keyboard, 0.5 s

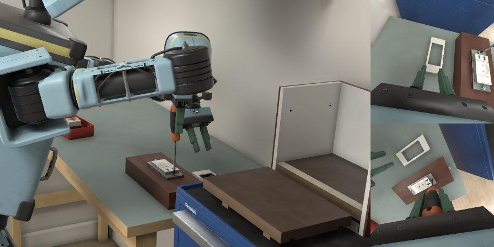R 5 526 1600, -1 100 0, 22 0 -98, 33. L 85 642 1763, 31 77 -56, -87 0 -49, 30. Base. Camera 728, 2 31 95, 100 -5 0

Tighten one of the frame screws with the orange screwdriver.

R> a4 r22 w7 q17 x33
